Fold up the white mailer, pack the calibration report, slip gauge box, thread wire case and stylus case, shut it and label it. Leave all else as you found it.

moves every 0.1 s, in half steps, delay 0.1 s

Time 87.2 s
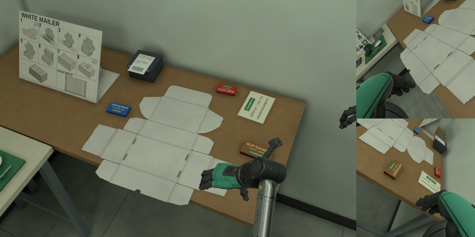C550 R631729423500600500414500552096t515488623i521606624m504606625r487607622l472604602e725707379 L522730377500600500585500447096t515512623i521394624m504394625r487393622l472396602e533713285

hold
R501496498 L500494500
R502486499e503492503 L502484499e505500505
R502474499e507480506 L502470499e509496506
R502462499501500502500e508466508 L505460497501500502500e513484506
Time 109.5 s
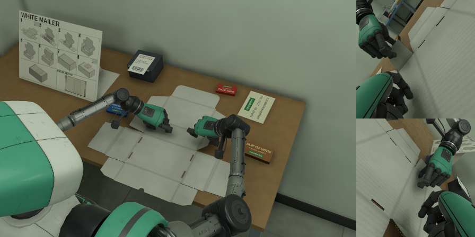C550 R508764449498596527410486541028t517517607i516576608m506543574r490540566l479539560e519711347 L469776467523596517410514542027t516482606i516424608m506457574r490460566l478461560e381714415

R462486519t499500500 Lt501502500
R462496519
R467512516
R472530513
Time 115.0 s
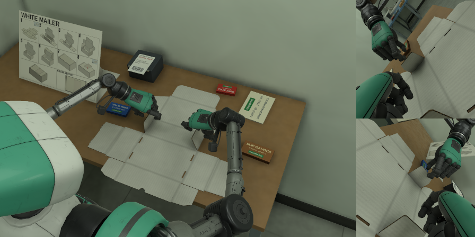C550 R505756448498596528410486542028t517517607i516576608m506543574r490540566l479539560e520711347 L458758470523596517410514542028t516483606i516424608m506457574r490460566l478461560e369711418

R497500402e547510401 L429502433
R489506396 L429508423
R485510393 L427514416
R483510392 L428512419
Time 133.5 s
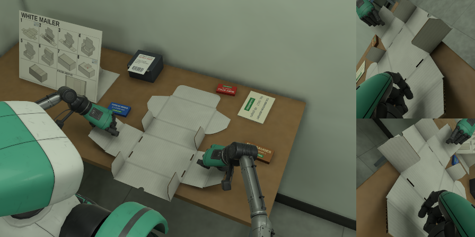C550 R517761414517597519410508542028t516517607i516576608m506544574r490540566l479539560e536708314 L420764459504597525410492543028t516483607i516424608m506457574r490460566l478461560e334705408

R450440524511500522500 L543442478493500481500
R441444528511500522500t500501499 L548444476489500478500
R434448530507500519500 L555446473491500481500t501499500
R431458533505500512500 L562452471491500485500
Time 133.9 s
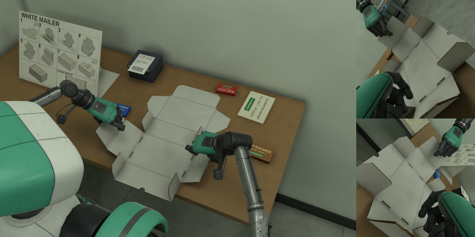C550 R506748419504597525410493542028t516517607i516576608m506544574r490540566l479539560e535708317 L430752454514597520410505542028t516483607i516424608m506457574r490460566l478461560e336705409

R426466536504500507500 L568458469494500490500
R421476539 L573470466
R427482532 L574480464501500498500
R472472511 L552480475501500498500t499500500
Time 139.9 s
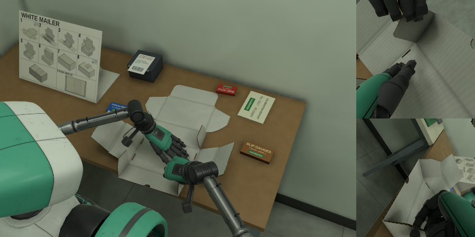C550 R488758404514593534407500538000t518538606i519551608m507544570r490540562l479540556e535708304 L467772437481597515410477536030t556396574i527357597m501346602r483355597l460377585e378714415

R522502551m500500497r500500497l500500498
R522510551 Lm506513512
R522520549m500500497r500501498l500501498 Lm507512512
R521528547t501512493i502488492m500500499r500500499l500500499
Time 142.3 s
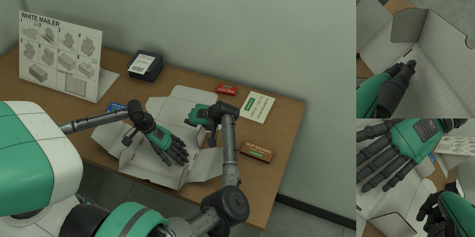C550 R507758457514593534407500536016t517525606i517569608m507543574r490540566l479539560e518708352 L467772437481597514409477535030t556396574i527357597m505347602r483355597l460377585e378714415

R503526513
R502512507
Lm504512511
Rm499500501
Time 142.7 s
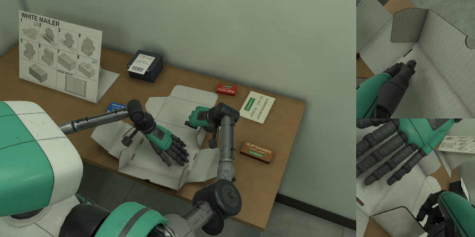C550 R507763459513593535406500535016t517525606i517569608m507543574r490540566l479539560e514707355 L467772438481597514409477535030t556396574i527357597m505347602r483355597l460377585e378714415

Rt500505500i500495500
hold
Rt501504500i501495500
Rt501502500i501495500
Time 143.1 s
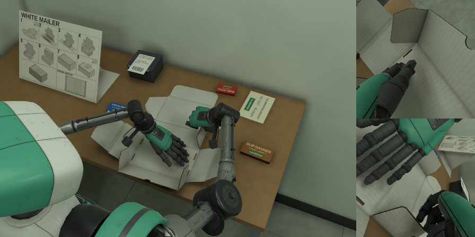C550 R508763459513593535406500535011t517528607i517565608m506543574r490540566l479539560e514707355 L467772437481597514409477535030t556396574i527357597m504347602r483355597l460377585e378714415

Rt500502500i500495500
Rt500502500i500495500
Rt500503500i500495500
Rt500503500i501495500
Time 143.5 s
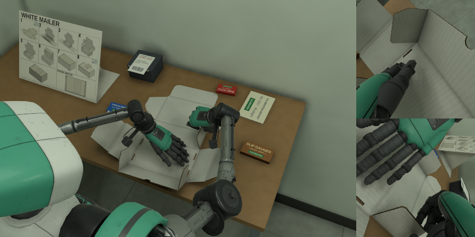C550 R508763459513593535406500535006t517531607i518560608m506543574r490540566l479539560e514707355 L467772437481597514409477535030t556396574i527357597m504347602r483355597l460377585e378714415

Rt500504500i501495500
Rt500504500i501495500
Ri500495500
Rt500503500
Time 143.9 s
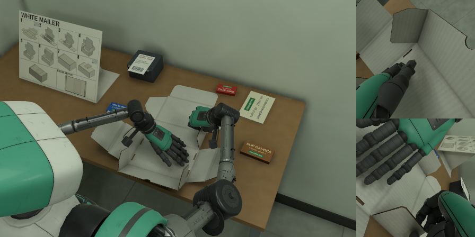C550 R508763459513593535406500535000t518536607i519553608m506543574r490540566l479539560e514707355 L467772437481597514409477535030t556396574i527357597m504347602r483355597l460377585e378714415

Rt500503499i500499499
Rt501507495i502492494m500500499r500500499l500500499
Rt502515489i504484487m501500497r500500497l500500497
Rt503521484i505479483l501500497 Lm505511512
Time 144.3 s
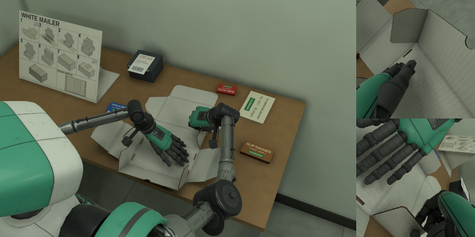C550 R508763459513593535406500535000t518537606i519551608m506543573r490540566l479539559e514707355 L467772437481597514409477535030t556396574i527357597m504347602r483355597l460377585e378714415

R499496496t503520486i504481485m500500497r500500497
R499488487t503517489i504483488m500500497r500500497l501501497 Lm505511511
R498484477500498500500t502513492i503487491m500500497
R496480470t501511494i502489493m500500497r500500497l500500498e530506465 Lm504511511
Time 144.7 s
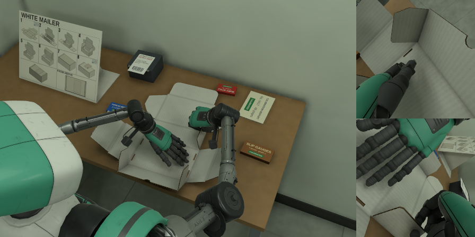C550 R507761457513593535406501535000t518537607i519551608m507543569r490540562l479540555e516708354 L467772437481597514409477536030t556396574i527357597m506347602r483355597l460377585e377714415

R490480466t501511493m500500497r500501497l500500498e531506461 Lm502510510
R487482463t502512492i503488491m500500497l500500498e528508458
R482486458t502515490i503486489m500500497r500501498l500501498e526510455 Lm500510510
R481490454t503517489i504484487m500501498r500501498l500501498
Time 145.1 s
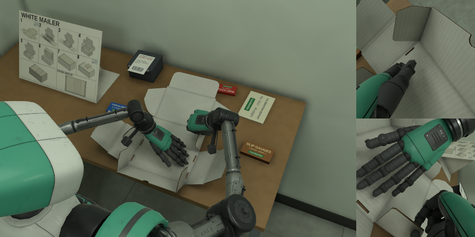C550 R506758450514593535406501535000t517537606i519551609m507543565r490540558l479540553e522710346 L467772437481597514410477537030t556396574i527357597m510346602r483355597l460377585e377714415

R480500451t503519487i504482485m500501498 Lm496510510
R482510450t504521486i505480483m500501499r500501499l500501499 Lm495511511
R484520452t505523484i506479480r500501499 Lm494511511
R487530455 Lm496511511
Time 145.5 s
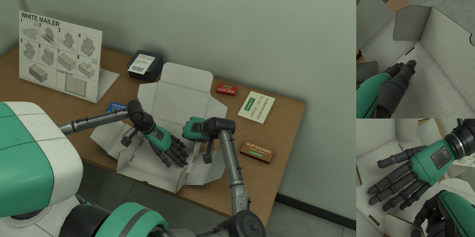C550 R502756440513592536406500535000t516538606i519551609m507545563r490541557l478541551e526712336 L467772437481597514410477537030t556396574i527357597m510346601r483355597l460377585e377714416

R492538461r499501499 Lm495511511
R496544468 Lm495511511
R502540478 Lm494511511
R506532491 Lm494511511
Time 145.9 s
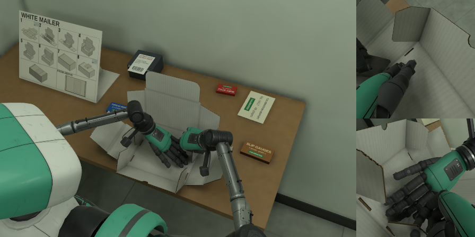C550 R499760432513592536406500534000t518537606i519551608m507545563r490542556l478542551e528713328 L467772436481597515410477537030t556396574i527357597m507347602r483355597l460377585e378714415

Lm494511511
Rt503523484i505479483r500501500 Lm494511511
hold
hold
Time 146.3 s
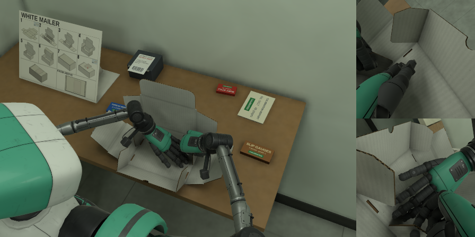C550 R499761431513593536406500534000t518537606i519551607m507545563r490543556l478542551e529714327 L467772436481597515410477537030t556396574i527357597m503346602r483355597l460377585e378714415

Lm497512511
Lm498512511
hold
L490490506502498509500m499511511
L483450508500498506500m500511511
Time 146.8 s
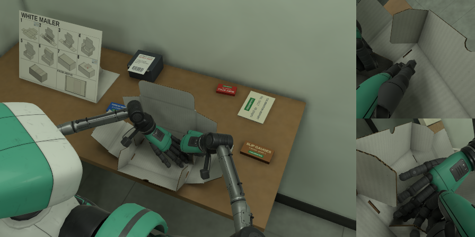C550 R500762431513593536406500534000t518537606i519551608m507545563r490543556l478542551e529714327 L467772436481597515410477537030t556396574i527357597m502347602r483355597l460377585e378714416

L481432503496498501500m501509508
L482444491488498491500m502495496e465486507
L481470476482496481500m502491492
L479486470478496475500m502491491
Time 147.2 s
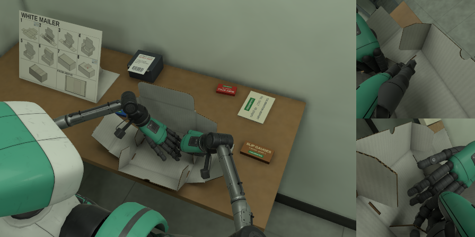C550 R500762432513593535406500534000t518537606i519551608m507545563r490543556l478542551e529714327 L463762436483598511409480537025t556396574i527357597m502356611r483355597l460377585e372711417

L478492465475496471500
L478492465475496471500
L478494465477496471500m500499499r500498497
L478496465477496471500r500499499
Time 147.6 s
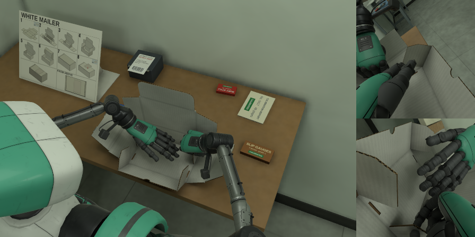C550 R500762432513593535406500534000t518537606i519551608m507545563r490543556l478542551e528714327 L459759428503600494406505535030t556396574i527357597m504347603r483355598l460377585e359715413

L478498465475496471500
L478498467474496472500r500500501
L474502472478496473500
L468508481481496476500
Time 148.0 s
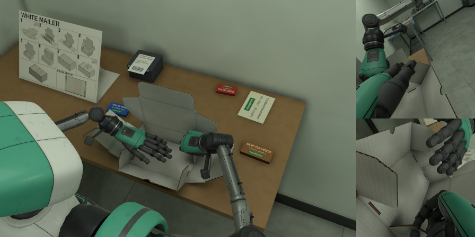C550 R500762432513593535406500534000t518537606i519551608m507545563r490543556l478542551e528714327 L456758420525594477409531529030t556396574i527357597m504347602r483354597l460377585e348719405

L454518494484498483500r500499499
L434534514490498491500
L436542522
L458542518498500499500
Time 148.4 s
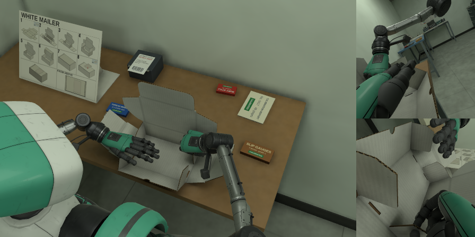C550 R500762432513593535406500534000t518537606i519551608m507545563r490543556l478542551e528714327 L446761418537587469414545523030t556396574i527357597m504347602r483354596l460377585e339721397

L484536514e502502501
L499530518
L507520527
L512510534
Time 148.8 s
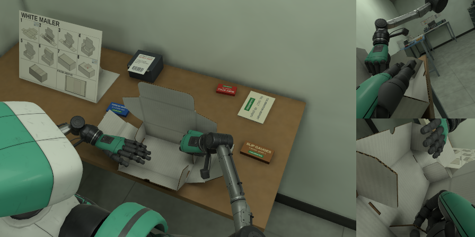C550 R500762432513593535406500534000t518537606i519551608m507545563r490543556l478542551e528714327 L440769422538587468414546522030t556396574i527357597m504347602r483354596l460377585e339721396

L515506537
L517506538
L516506540502500501500t501500500
L516510540t501500500
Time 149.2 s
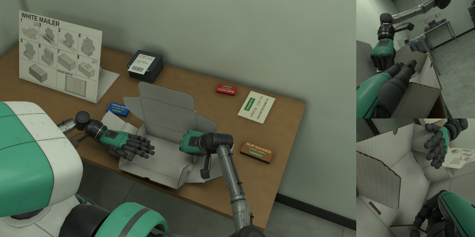C550 R500762432513593535406500534000t518537606i519551608m507545563r490543556l478542551e528714327 L443770429538587468414546522030t556397574i527357597m504347602r483354596l460377585e346723400

L515516535502500501500t499500501
L514520533502500499500t497499501
L514522533504500499500t496499502
L513524530504500499500
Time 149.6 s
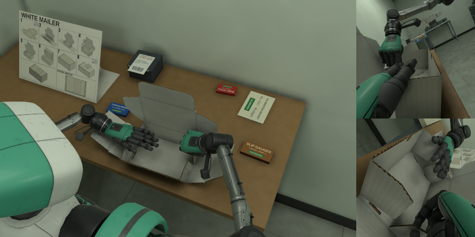C550 R500762432513593535406500534000t518537606i519551608m507545563r490543556l478542551e528714327 L446771437538587469414546523029t557396573i527357597m504347602r483354596l460377585e353723403

L510522523t499501502
Lt500501502
hold
L499514498502500501500
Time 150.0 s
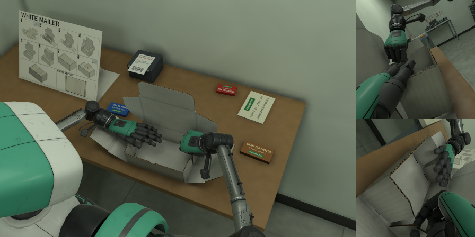C550 R500762432513593535406500534000t518537606i519551608m507545563r490543556l478542551e528714327 L449772442539587470415546524029t554395574i527357597m504347602r483354596l460377585e358723406

Lt501501501
L500514500
L501516502
L502516507t502502502l500500501
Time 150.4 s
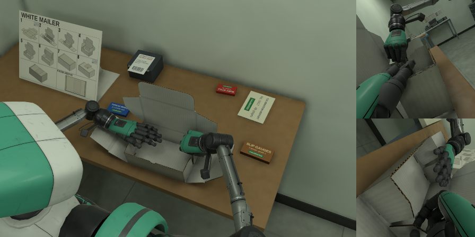C550 R500762432513593535406500534000t518537606i519551608m507545563r490543556l478542551e528714327 L449772443539587471415546524029t554395574i527357597m504347602r483354596l460377585e358723406

L504516509
L502514509l500501501
Ll499501501
L499514502l499500500
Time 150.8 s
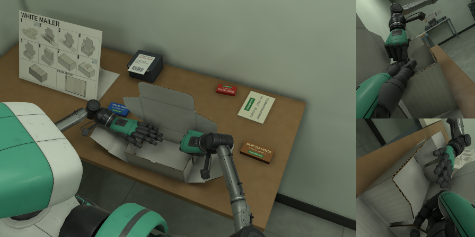C550 R500762432513593535406500534000t518537606i519551608m507545563r490543556l478542551e528714327 L449773444539588472415546525030t556397575i527357597m504347602r483354596l461377585e360723406

Lt500501500l499501500
Ll499502501
Lt501500500
Lt504501500l499501501
Lt502501500
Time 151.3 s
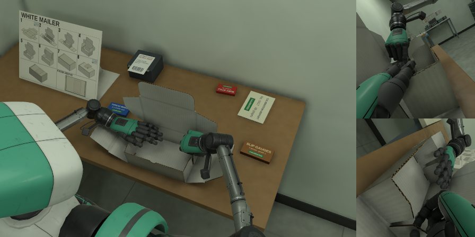C550 R500762432513593535406500534000t518537606i519551608m507545563r490543556l478542551e528714327 L449773444539588472415546525030t556396575i527357597m504347602r483354596l460378585e360723406

Lt499500500
Ll500501502
Lt501501501
L499516502t502501501l500500501
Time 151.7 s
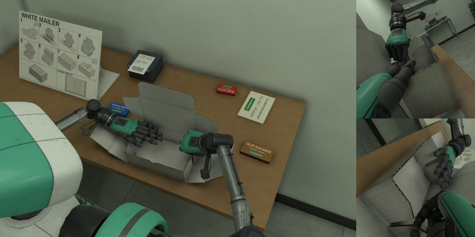C550 R500762432513593535406500534000t518537606i519551608m507545563r490543556l478542551e528714327 L449773444539588472415546525030t555396574i527357597m504347602r483354596l460378586e360723406

L500518506l499500500
L500518506t500500501l500501501
L499518504491498504500t498500501l500504504
Rt502514491i503487491 L498518501488498505500t498499500l499500499
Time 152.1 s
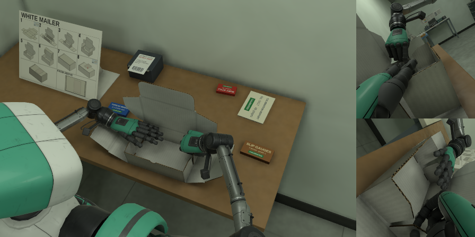C550 R500762432513593536406500534000t518537606i519551608m507545563r490543556l478542551e528714327 L450773445540588473415546526030t557397575i527357597m504347602r483354596l461378586e361722407

Rt500501499i500498499 Lt501500500l498498497
Rt500499500i500501500 L497520503t499499500l498497496
Rt500498500i500502500 Lt501500500l498498496
Rt501498500i500502500 Ll498499496
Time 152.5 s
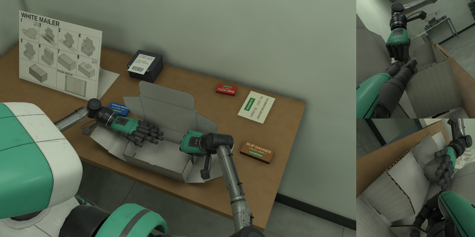C550 R500762431513593535406500534000t518537606i519551608m507545563r490543556l478542551e528714327 L450773445539588472415546525030t557397574i527357597m504347602r483354596l461378587e361722407

Rt501497500i500502500
Rt500493500i499510500m500500502r500499502l500499501 Lt499500500l499501499
Rt499492500i498512500m500499508r500500504l500499503 Lt498500500l499498496
Rt499496500r500499504l501497504 Ll499500501
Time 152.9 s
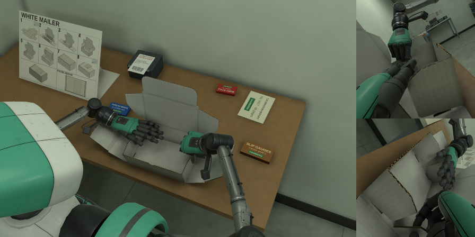C550 R500763432513593535406500534006t518531606i519559608m507545563r490542557l478541552e528714327 L450773446539588471415546524029t556396574i527357597m504347602r483354596l459377583e362722407

Rm499498509r500497504l501499505 Lt498500501l500501502
R503488503m499500511r500498504 Lt499500501
R505446503t500501500m499501511r500498504l500500503 Lt500500501l500502503
R516414494498502508500m500502507r500500502 Lt499500501l500502503
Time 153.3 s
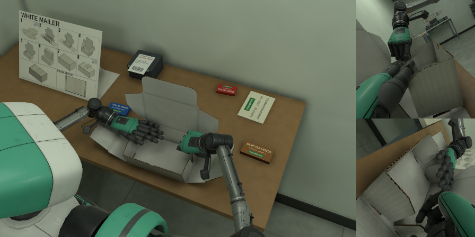C550 R500761431513593535406500534010t518528606i517565608m506542572r490540562l478539557e529714327 L450773446539587471414546524029t553395574i527357597m504347602r483354596l459376582e362722407

R532408471492502521500m500501500r500500502l500500502 Lt500500501
R546418452490502530500m500500498 Lt502501500l500502503
R552422444489504534500r500500502l501500501
R546440452490502530500m500500498 Lt502500499l501502503
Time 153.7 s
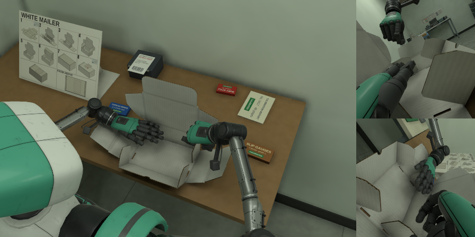C550 R505743425502595531407490536011t518529606i517566608m506544577r490540565l478539559e534708322 L450773446539588472415546524029t554396575i527357597m504347602r483354596l459376583e362722407

R525468478493500517500m500500498
R507492498
Ll500502503
Lt501500500
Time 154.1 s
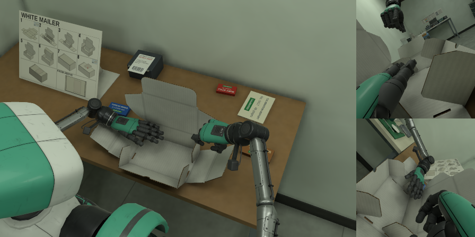C550 R511735419489596527409479537010t518529606i517566608m506544575r490540566l479539560e536706318 L450773446539588472415546525029t556396574i527357597m504347602r483354596l461377585e362722407

hold
Lt499500500l499502502
R503504503 Lt497499500l499502502
R503504505 Lt496499500l499501501
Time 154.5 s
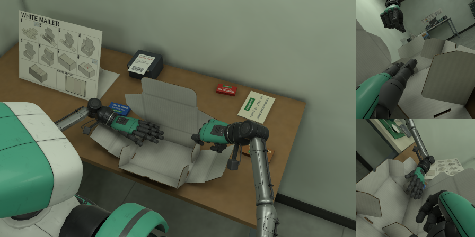C550 R511735419489596527409479537010t518529606i517566608m506544574r490540566l479539560e536706318 L450773446539588472415546525030t557397574i527357597m504347602r483354596l461377586e362722407

Lt499500500
hold
hold
Rt500499501i500500501 Lt501500500
